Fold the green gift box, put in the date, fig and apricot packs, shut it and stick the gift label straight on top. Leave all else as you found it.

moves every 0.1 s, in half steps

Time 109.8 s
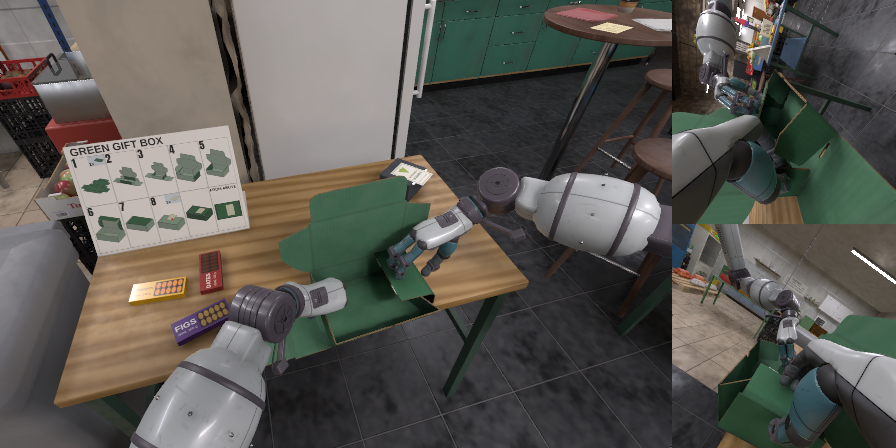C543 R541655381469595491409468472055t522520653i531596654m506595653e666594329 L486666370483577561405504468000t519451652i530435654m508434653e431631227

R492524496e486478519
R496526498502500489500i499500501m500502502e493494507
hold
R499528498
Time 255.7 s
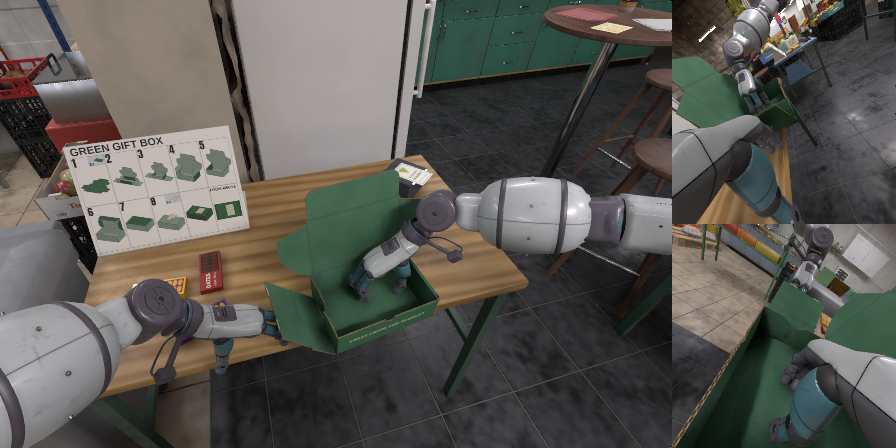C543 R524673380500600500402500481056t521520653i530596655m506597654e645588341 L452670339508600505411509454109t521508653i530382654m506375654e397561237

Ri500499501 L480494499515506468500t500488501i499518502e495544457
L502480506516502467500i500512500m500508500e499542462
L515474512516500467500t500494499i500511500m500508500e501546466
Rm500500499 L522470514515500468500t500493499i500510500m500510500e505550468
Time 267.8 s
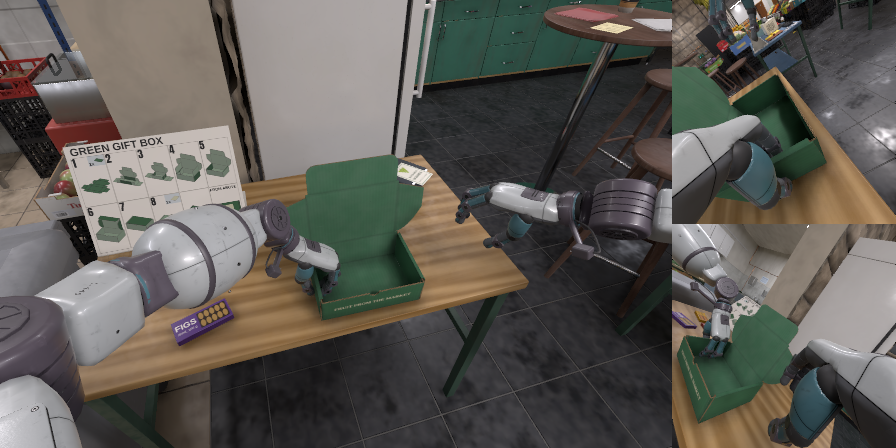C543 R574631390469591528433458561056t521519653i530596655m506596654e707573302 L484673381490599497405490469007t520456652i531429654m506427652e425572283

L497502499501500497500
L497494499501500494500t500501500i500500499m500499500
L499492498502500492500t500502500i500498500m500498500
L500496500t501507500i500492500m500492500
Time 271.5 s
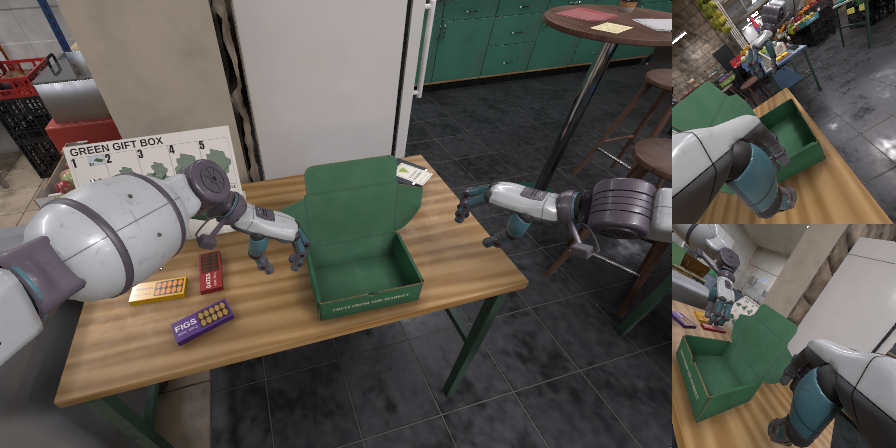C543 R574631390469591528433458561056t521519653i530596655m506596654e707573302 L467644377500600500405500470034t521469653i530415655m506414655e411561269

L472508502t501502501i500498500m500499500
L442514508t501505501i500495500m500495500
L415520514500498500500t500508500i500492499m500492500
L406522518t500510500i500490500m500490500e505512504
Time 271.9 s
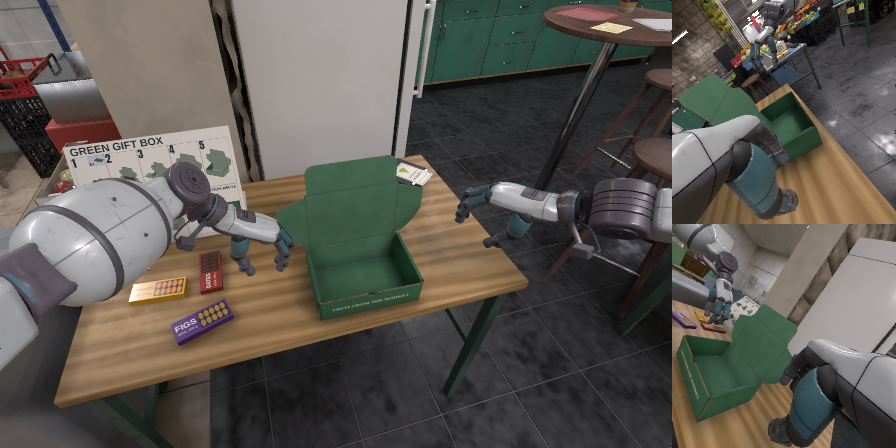C543 R574630390469591529433458561056t521519653i530596655m506596654e707573302 L454647378500600500405500470047t521475653i530408655m506408655e411564268

L399522518t500511500i500489500m500489500e508510509
L399520515t500511500i500489500m500489500e512512514
L401520514e514516517
L404520514i500497500e520516525
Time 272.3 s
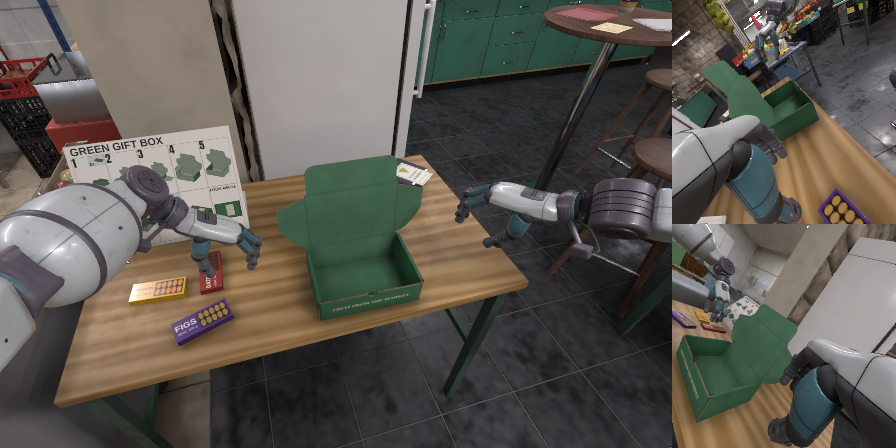C543 R574631390469591528433458561056t521519653i530596655m506596654e707573302 L434651382501600500405501470071t521487653i530396655m506396655e414566271

L415522514
L433516512
L464510507
L488504503
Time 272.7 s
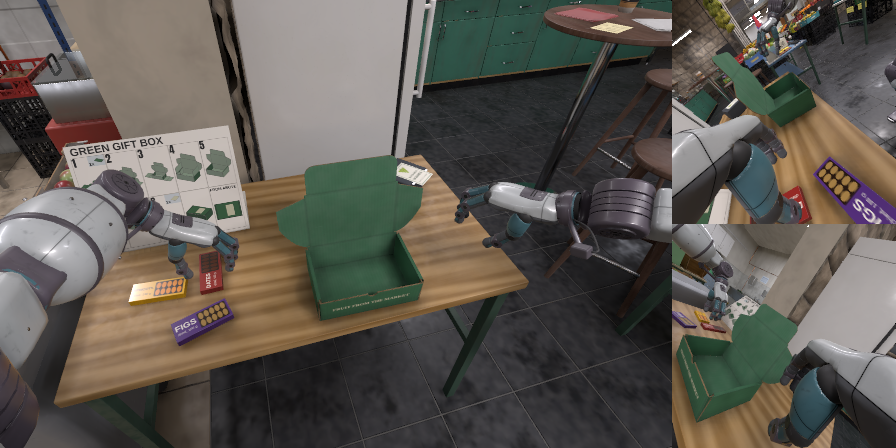C543 R574631390469591528433458561056t521519653i530596655m506596654e707573302 L422654383501600500405501470072t521488653i530396655m506396655e418570275

hold
hold
hold
hold
L498500501
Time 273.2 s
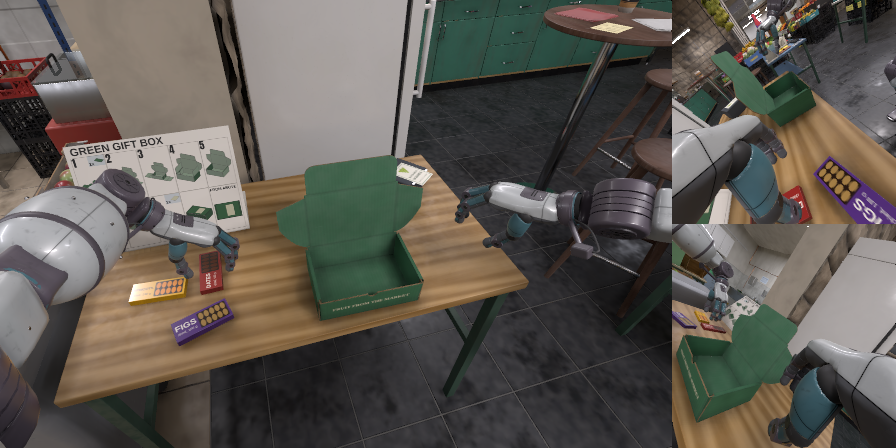C543 R574631390469591528433458561056t521519653i530596655m506596654e707573302 L422654383500600500405500470072t521488653i530396655m506396655e418569276

L499498503
L499498503
hold
hold
hold
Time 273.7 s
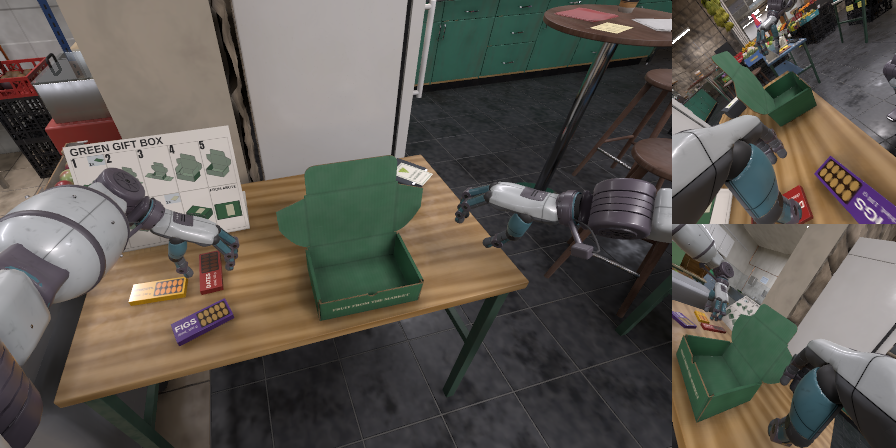C543 R574631390469591528433458561056t521519653i530596655m506596654e707573302 L422654384500600500405500470072t521488653i530396655m506396655e418569276

B504501500
B516504500
B532507500
B544510500
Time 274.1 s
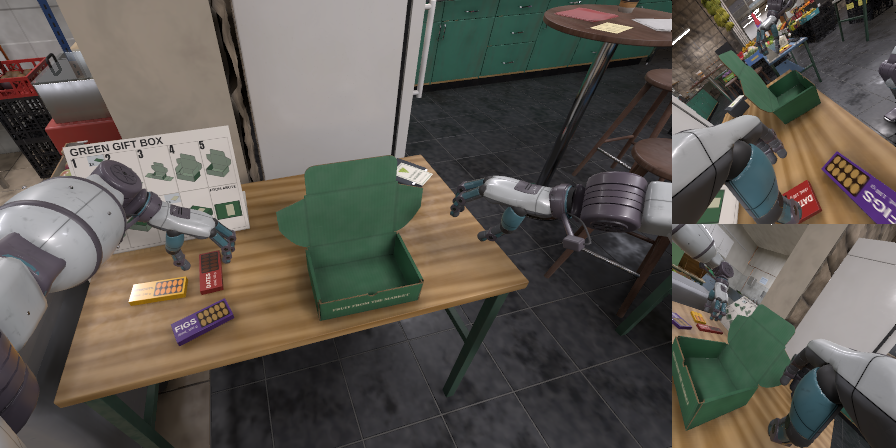C543 R571629396468590529433457561056t521519653i530596655m506596654e704573308 L418652390499600501405500469072t521488653i530396655m506396655e415569281

B546511500
B538509500
B522505500
hold
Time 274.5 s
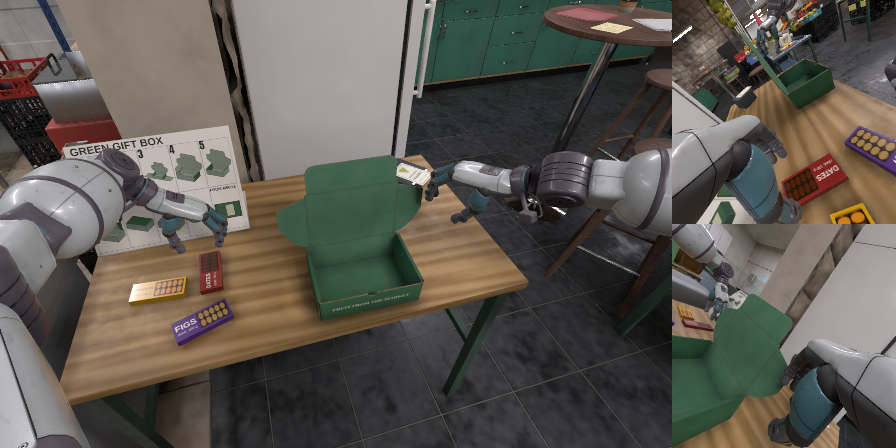C543 R562632411469591528433459562056t521519653i530596655m506596654e696573322 L410656405500600499405500470072t521488653i530396655m506396655e408569296

hold
hold
hold
hold
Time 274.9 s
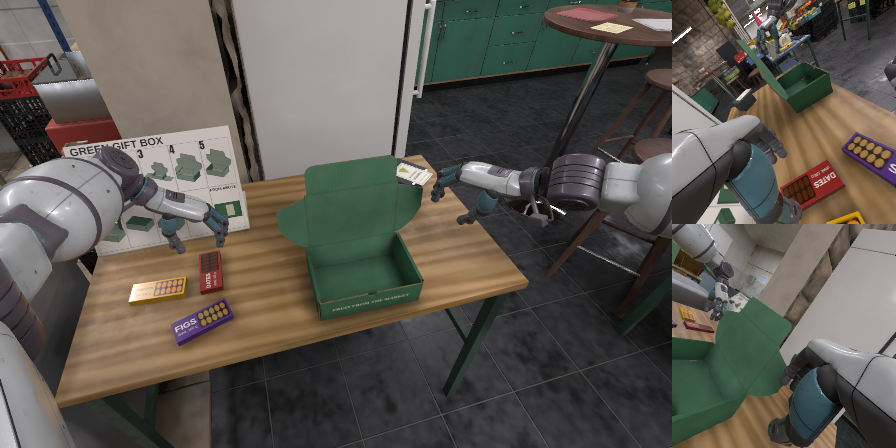C543 R564630408469591529433458561056t521519653i530596655m506596654e696573321 L412654402500600501405500470072t521488653i530396655m506396655e408569295

hold
hold
hold
hold
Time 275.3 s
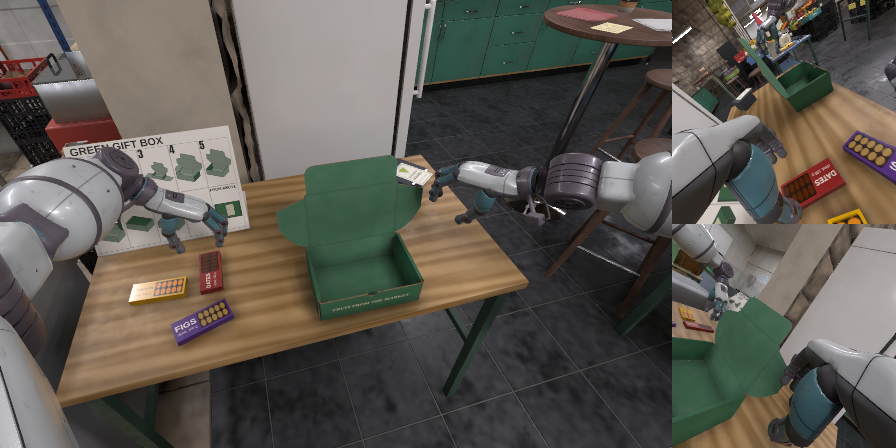C543 R563630408469591529433458561056t521519653i530596655m506596654e696573321 L411654403500600500405500470072t521488653i530396655m506396655e408569295

hold
L504524495t500502500i500498500m500499500
L510546486t500503500i500497500m500498500
L514560481
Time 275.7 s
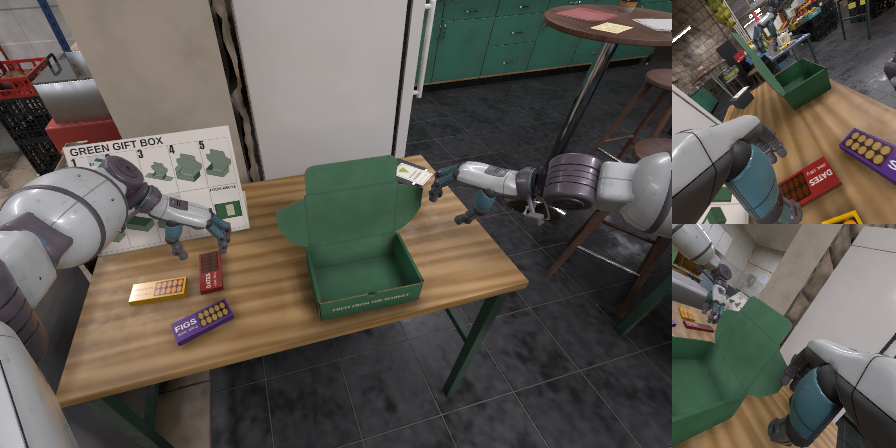C543 R563631409469591528433458561056t521519653i530596655m506596654e696573321 L413660401500600500405500469075t521490653i530394655m505394655e407572294

L512556482500502500500
L506550491
L501548497e515520512
L498544501
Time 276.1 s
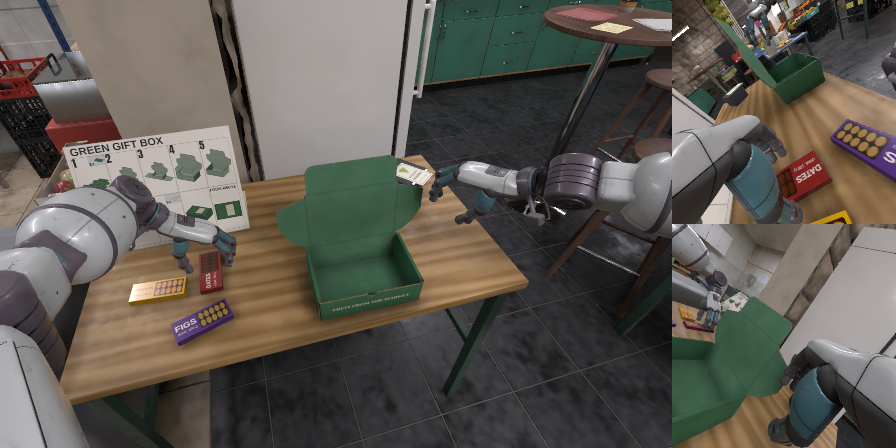C543 R563631409469591528433458561056t521519653i530596655m506596654e696573321 L413670399500600500404500470077t521490653i530393655m505394655e409577294

L497540499
L499524498
hold
hold
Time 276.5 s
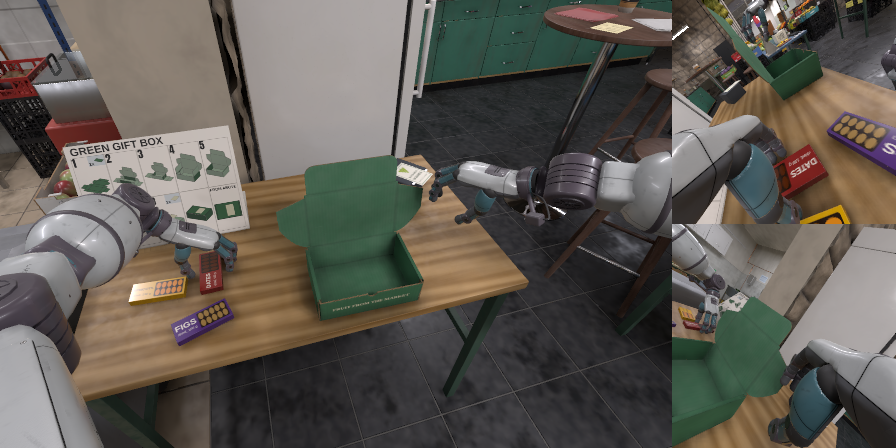C543 R563630409469591528433458561056t521519653i530596655m506596654e696573321 L413674399500600500404500470077t521490653i530393655m506394655e411580296

L500502500
Lt500499500i500501500m500502500
Lt500495500i500504500m500505500
L500502500t500492500i500508500m500509500
Lt500489500i500510500m500511500
Lt500490500i500511500m500506500
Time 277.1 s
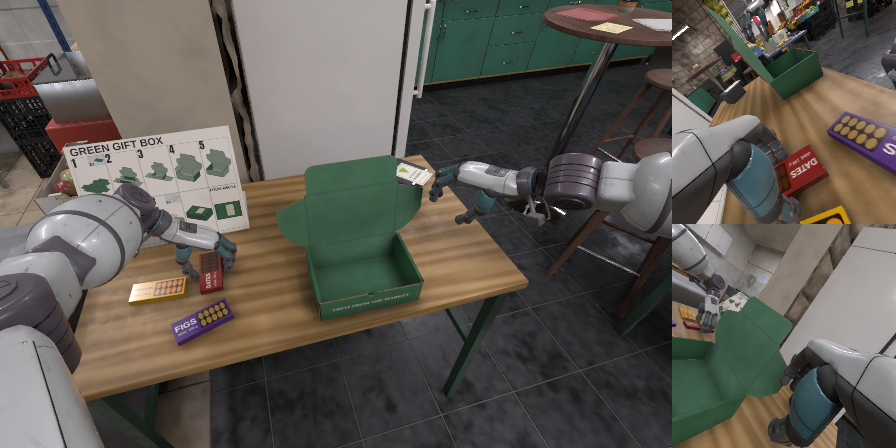C543 R563631409469591528433458561056t521519653i530596655m506596654e696573321 L413674399500600500405500470062t521484653i530401655m506402655e411580296

Lt500497500i500505500m500505500
Lt500498500i500505500m500504500
L500504500t501493499i500506499m500503499
Lt502481497i500512498m500505499
Lt502473494i500517496m500508498
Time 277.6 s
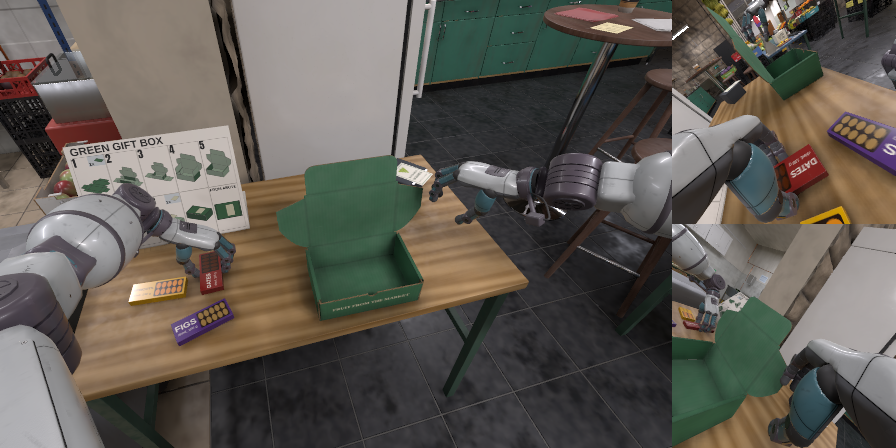C543 R563631409469591528433458561056t521519653i530596655m506596654e696573321 L414674399500600500405500470050t522477653i530407655m506406654e412580296

L500498500
L500476500t502475494i500519496m501511497
L502448499500498500500t502477495i500517497m501510498
L520434491500490500500t501479496i499516497e455456458
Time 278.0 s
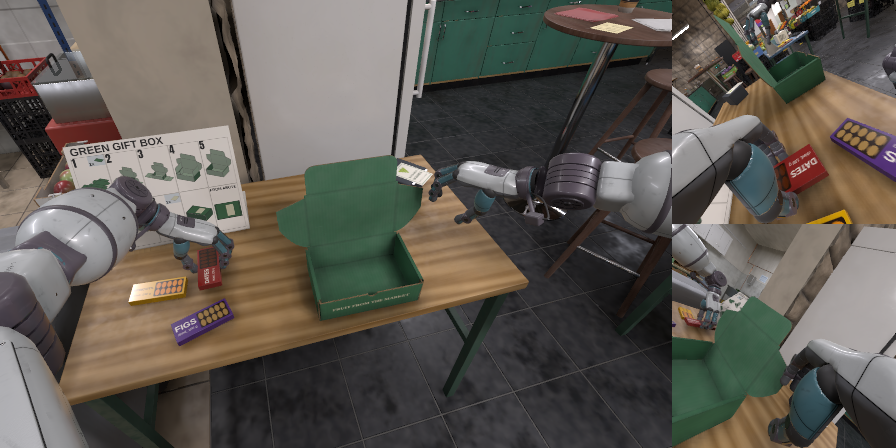C543 R563631409469591528433458561056t521519653i530596655m506596654e696573321 L414668399500600500405500469049t522477653i530408654m506407654e409577294

L544442475500480500500t501480497i499514498m500508499e441454438
L568458461500470500500t501482497i499512498m500507498e436458420
L583464456502464499500t501485498i500510499m500506499e440460415
L593472449501460497500t501488499i500508499m500505499e448460419
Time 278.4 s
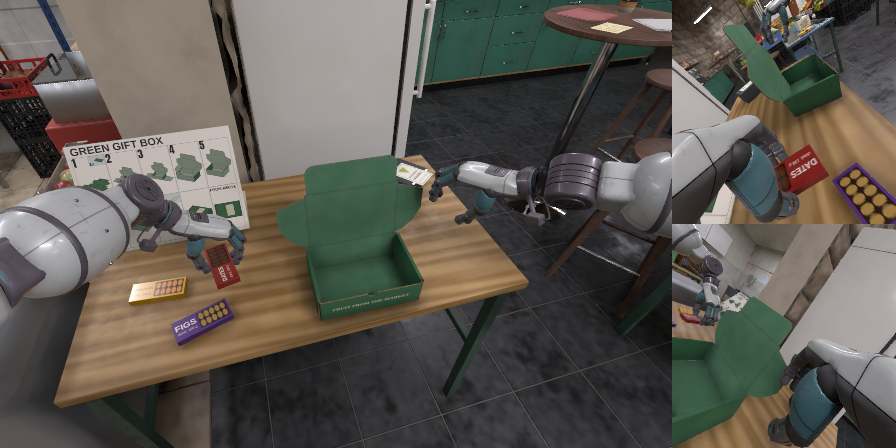C543 R563631409469591528433458561056t521519653i530596655m506596654e696573321 L428659392499600500414499449050t521478653i530408655m506407655e397568279

L595472448501460497500t500490499i500507499m500504499e457456433
L595474448501460497500t500492499i500505499m500503499e467452448
L593474449501460497500t500493499i500504499
L586474452501462497500
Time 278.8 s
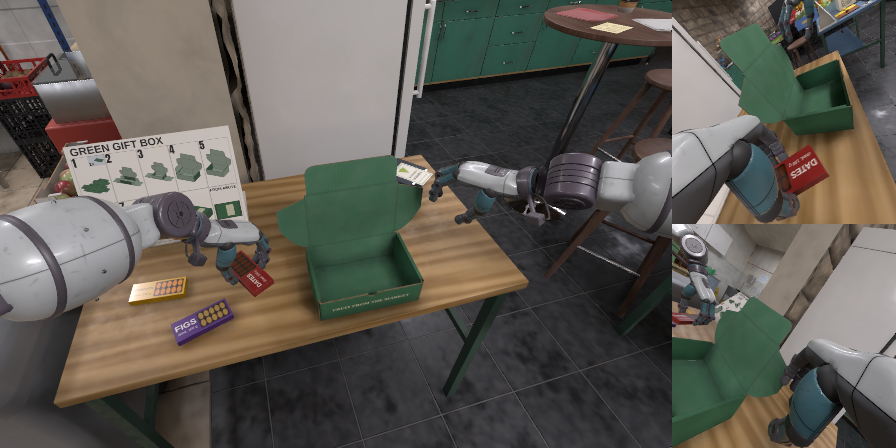C543 R563630409469591528433458561056t521519653i530596655m506596654e696573321 L447654381499600500432499426051t521479653i530408655m506407655e390558268

L580478453501466497500t500491499i500505499
L579480459501468497500t501487498i500507499m500504499e491494480
L577482465499468498500t501485498i500509499m500505499e494532477
L579486471499464498500e502548489
